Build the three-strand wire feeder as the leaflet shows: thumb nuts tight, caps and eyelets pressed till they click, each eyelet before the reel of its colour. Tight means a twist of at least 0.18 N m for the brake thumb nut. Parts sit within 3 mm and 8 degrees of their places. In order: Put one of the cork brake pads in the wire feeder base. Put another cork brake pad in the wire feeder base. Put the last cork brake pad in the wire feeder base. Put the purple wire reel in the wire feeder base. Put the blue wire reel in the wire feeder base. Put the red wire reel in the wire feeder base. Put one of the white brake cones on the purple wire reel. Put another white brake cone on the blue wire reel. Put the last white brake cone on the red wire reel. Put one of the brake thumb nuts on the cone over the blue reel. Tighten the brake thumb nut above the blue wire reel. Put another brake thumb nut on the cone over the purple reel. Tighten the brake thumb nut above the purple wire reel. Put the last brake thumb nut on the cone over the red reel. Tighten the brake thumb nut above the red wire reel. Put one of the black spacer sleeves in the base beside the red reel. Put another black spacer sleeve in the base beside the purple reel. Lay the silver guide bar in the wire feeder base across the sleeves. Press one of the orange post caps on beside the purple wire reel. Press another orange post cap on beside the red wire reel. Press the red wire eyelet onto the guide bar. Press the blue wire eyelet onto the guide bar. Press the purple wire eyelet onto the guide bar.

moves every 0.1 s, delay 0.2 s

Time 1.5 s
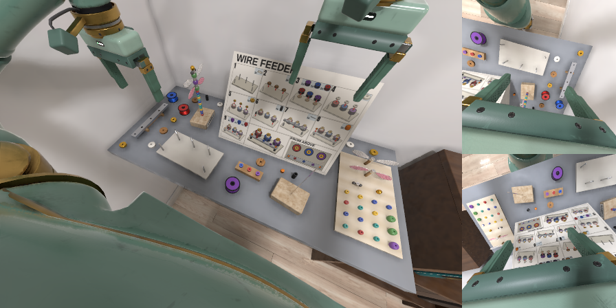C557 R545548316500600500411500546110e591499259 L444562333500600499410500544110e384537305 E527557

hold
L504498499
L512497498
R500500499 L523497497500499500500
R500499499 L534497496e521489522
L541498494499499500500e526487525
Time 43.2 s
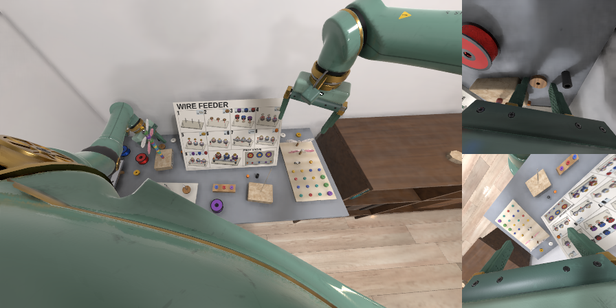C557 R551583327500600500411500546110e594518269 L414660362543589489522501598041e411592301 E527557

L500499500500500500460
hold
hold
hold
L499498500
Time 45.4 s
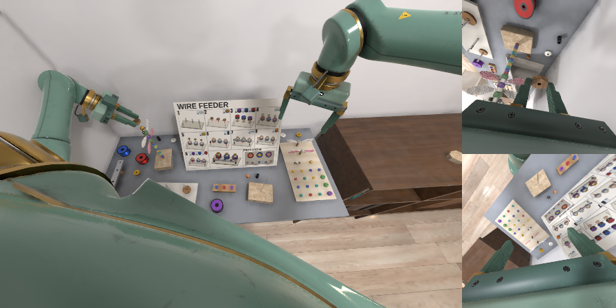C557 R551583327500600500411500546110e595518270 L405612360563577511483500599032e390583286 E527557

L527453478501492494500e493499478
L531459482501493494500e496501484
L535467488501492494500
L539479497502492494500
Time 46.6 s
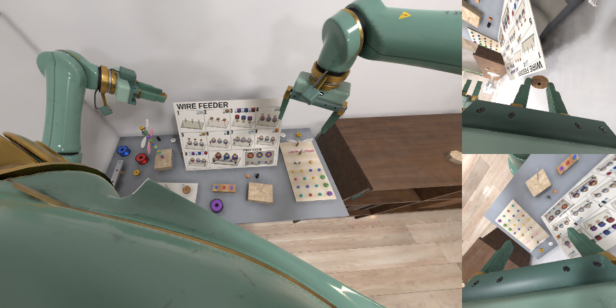C557 R551583327500600500411500546110e594518269 L444585361570561538451501587032e396592281 E527557

hold
hold
hold
B497499504
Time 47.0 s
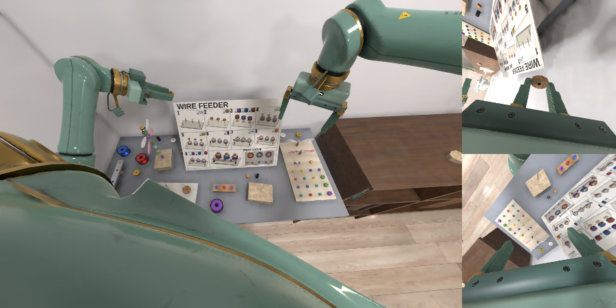C557 R551583327500600500411500546110e594518270 L448586364569558543446501584032e400595282 E527557

B487494516
B474487532
B463482546
B456478555
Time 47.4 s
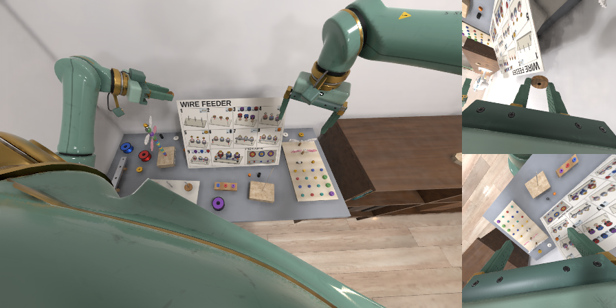C558 R551584326500600499411500546110e595518268 L448587364569558543446502584032e400595283 E527557

L500499497501500500500 B453476557
B455477555
B462481546
B472487534
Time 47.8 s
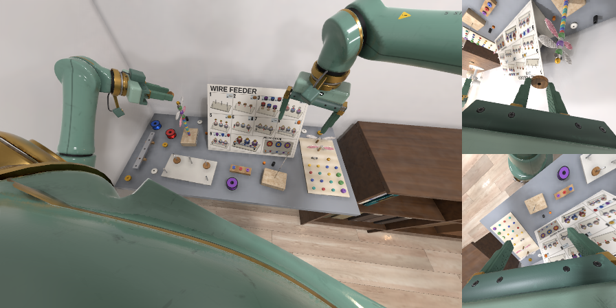C557 R551583327500600500411500546110e596518270 L448587364569558544446501584032e402596286 E527557

B485494518
hold
hold
hold
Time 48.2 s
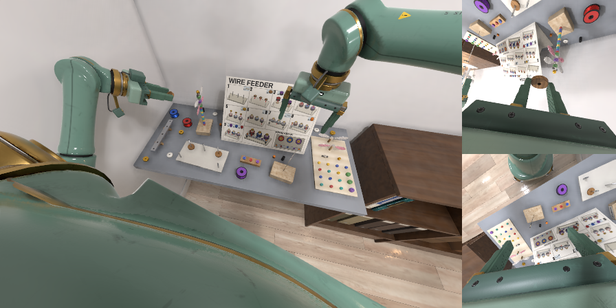C557 R551583327500600500411500546110e595518270 L448586364569557544446501584032e401596282 E527557

hold
hold
hold
L500500501
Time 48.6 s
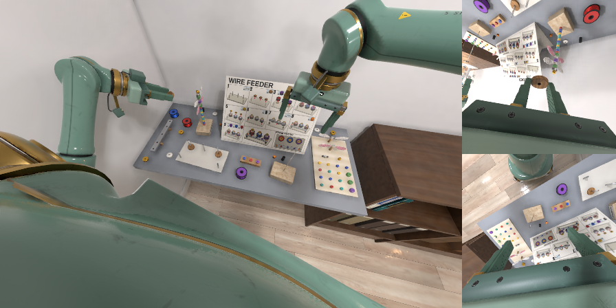C557 R551583327500600500411500546110e595518270 L448586364569558544446501584032e400596282 E527557

hold
hold
L501504497499494502500
L502510496497487504500
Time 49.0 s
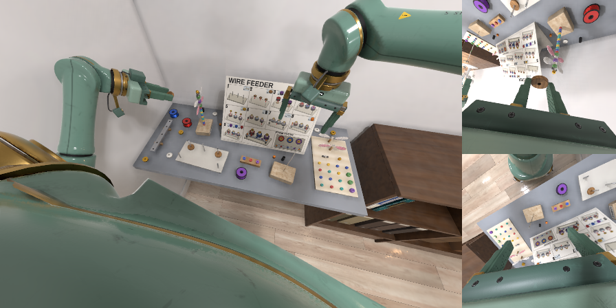C557 R551583327500600500411500546110e594518269 L448587364569558543446501584032e400596281 E527557

L506515495496484504500
L510519494496483504500e514514487
L512523493496482505500e518516487
L513525494496482505500e520515488
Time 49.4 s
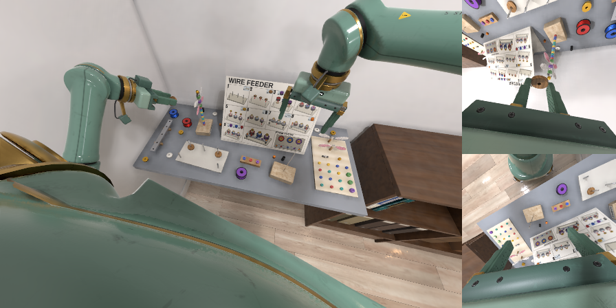C557 R551583327500600500411500546110e594518270 L450592362557563553431501573032e402598278 E527557

L513525494495482504500e521514490
L512525493495482503500e523514492
L512525493494482503500e525515492
L512524493494482503500e529513493
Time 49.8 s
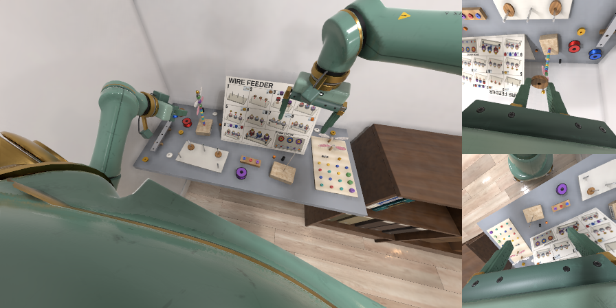C557 R551583327500600500411500546110e594518270 L455603360537570561414501551032e410605272 E527557

L512524493494482502500e532513493
L513526493494482502500
L514526493494482502500
L514524492494482501500
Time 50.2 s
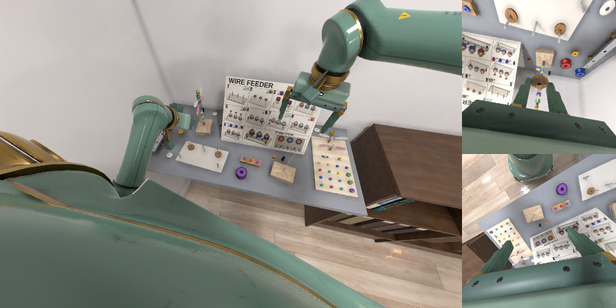C557 R551583327500600500411500546110e594518270 L461614357518577562403501526032e423611269 E527557

L513524491494482501500
L512524491494482500500
L510525494494482500500
L508526498493482499500
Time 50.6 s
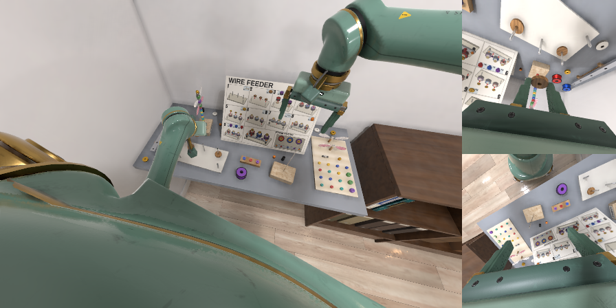C557 R551583327500600500411500546110e594518270 L467625353500582557400501499032e438614266 E527557

L503526502494483499500
L499524503494483499500e517498506
L498519504495486498500
L497514503497491498500
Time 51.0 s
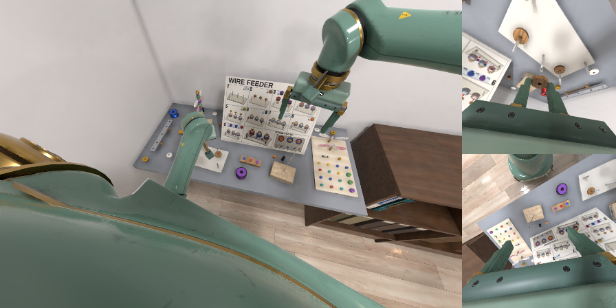C557 R551583327500600500411500546110e594518269 L469636353487587547404501472032e450615265 E527557

L498507502499495499500
hold
hold
hold
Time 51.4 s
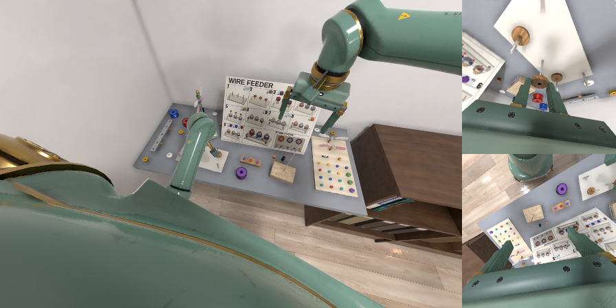C557 R551584327500600500411500546110e594519269 L469641355483589542408501460032e454614267 E527557

L499501499
L499502499
L499503499
L500503499
L500503499
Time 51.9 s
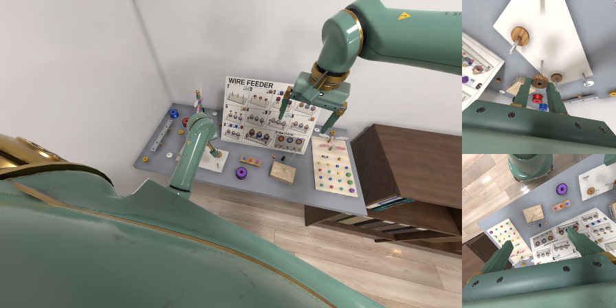C557 R551583327500600500411500546110e594519270 L469642355483589542408501460032e454615267 E527557

L500502499
hold
hold
L500506500
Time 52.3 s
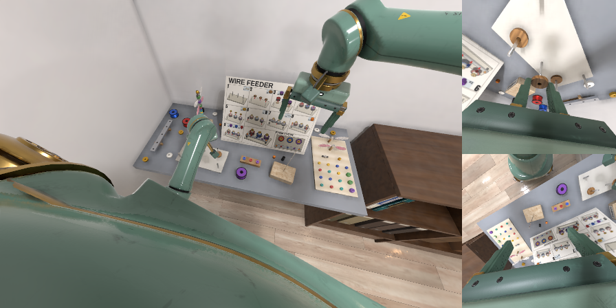C557 R551583327500600500411500546110e594518270 L469643354483589542408501460032e453615267 E527557

L500513500
L500520500
L500525499
L499523499
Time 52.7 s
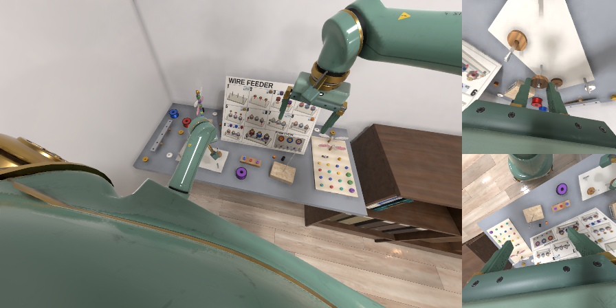C557 R551583327500600500411500546110e594518270 L469647355483589542408501460032e452615267 E527557

L499518499
L500512498e492501501
L499506499500500500514
L499503499499500500512
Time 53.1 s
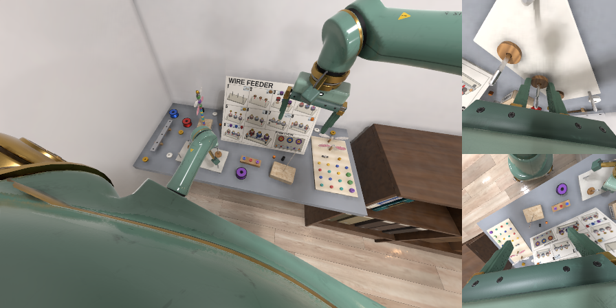C557 R551583327500600500411500546110e594518270 L468656354483589542408501460032e449615266 E527557

hold
L501499500
hold
hold
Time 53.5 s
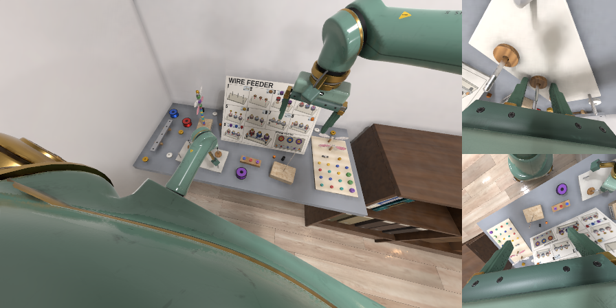C557 R551583327500600500411500546110e594518270 L468657354483589541408501460044e447615266 E527557

hold
L500495500
L500491500
L500491500
L500493500
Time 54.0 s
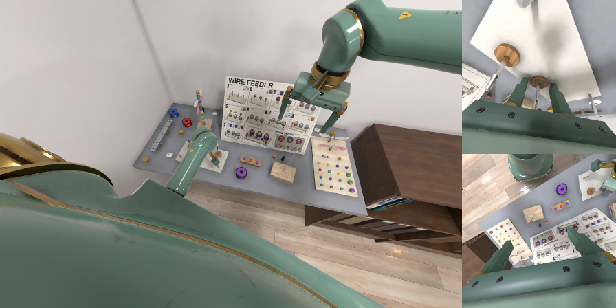C557 R551583327500600500411500546110e594518269 L468656354483589541408501460044e448615266 E527557

hold
hold
hold
Le490499504
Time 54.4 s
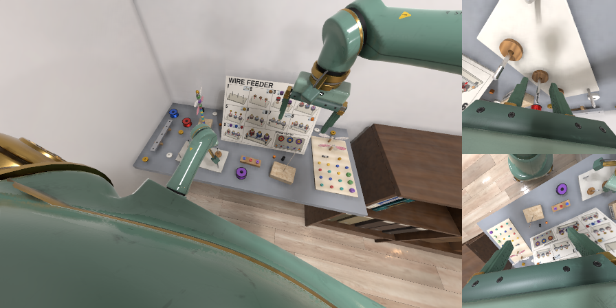C557 R551583327500600500411500546110e594518269 L468654354483589541408501460044e449615266 E527557

L500499500e474498512
Le463495519
Le461492523
Le463489526
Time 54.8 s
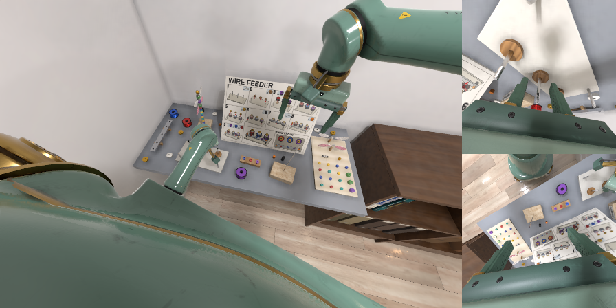C557 R551583327500600500411500546110e594518270 L469654355483589542408501460044e444615269 E527557

Le465486528
Le467482530
Le470479532
Le473477532
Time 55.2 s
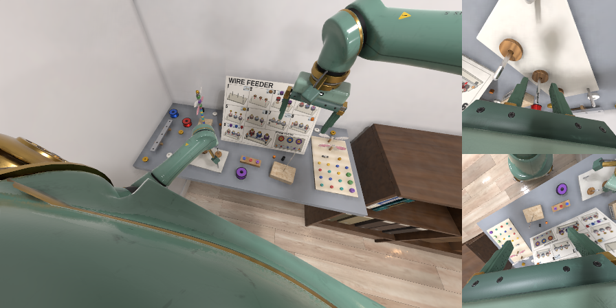C557 R551583327500600500411500546110e594518269 L469654355482589542408501460044e428610280 E527557

Le478475532
Le486482521
L500500499
L500500499
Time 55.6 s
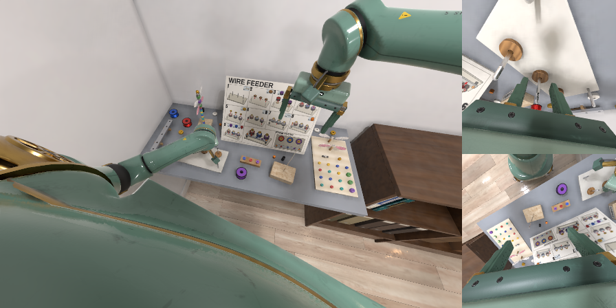C557 R551583327500600500411500546110e594518269 L469654354482589542408501460044e417601293 E527557

hold
hold
L502491495499501499522
L505482490497501499500
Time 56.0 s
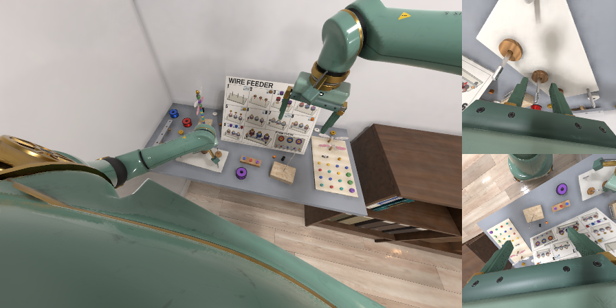C557 R551583327500600500411500546110e594518270 L468654354483589541408501460044e416599295 E527557

L511472483493502498500
L517465478491503497500e506502503
L522469477491503497500
L526479478492502497500
